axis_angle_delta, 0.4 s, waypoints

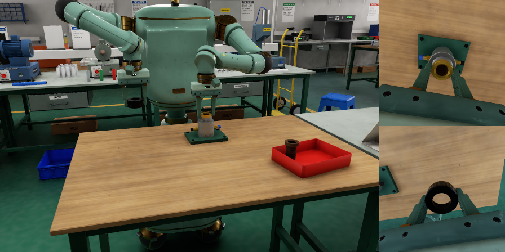R 450 -197 961, 0 0 -100, 14 -99 0, 58. L 450 70 906, 0 0 -100, 0 -100 0, 43. Base. Camera 1559 -157 1243, -94 14 -33, 15 99 -1

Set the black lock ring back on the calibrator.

right position: 0.1 -0.1 0.0; gripper: 4.8
left position: 0.0 0.0 -0.2; rotation: -0.58 -0.70 -0.42 0.3; gripper: 7.0
base: 0.0 0.0 0.0
